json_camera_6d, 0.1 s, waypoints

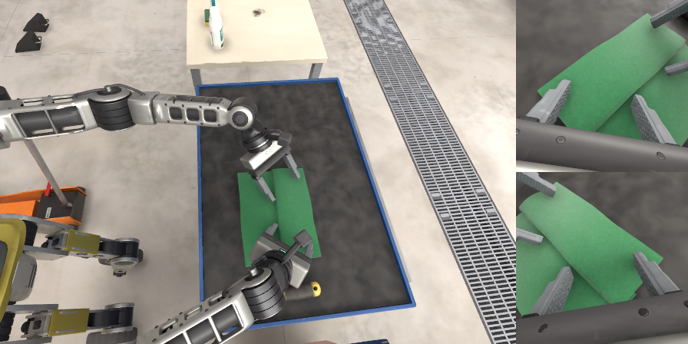R 76 154 633, 33 -19 92, 86 45 -22, 81. L 63 33 696, 47 78 42, -72 61 -32, 81. Camera 648, 4 -46 -89
{"right": {"position": [0.076, 0.154, 0.633], "rotation": [0.377, -0.871, -0.316, 0.864, 0.454, -0.220], "gripper": 0.081}, "left": {"position": [0.063, 0.033, 0.696], "rotation": [0.506, 0.152, -0.849, -0.724, 0.610, -0.323], "gripper": 0.081}}

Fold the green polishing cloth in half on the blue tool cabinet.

{"right": {"position": [0.068, 0.157, 0.634], "rotation": [0.354, -0.883, -0.309, 0.890, 0.419, -0.177], "gripper": 0.097}, "left": {"position": [0.052, 0.034, 0.698], "rotation": [0.504, 0.165, -0.848, -0.748, 0.574, -0.333], "gripper": 0.096}}
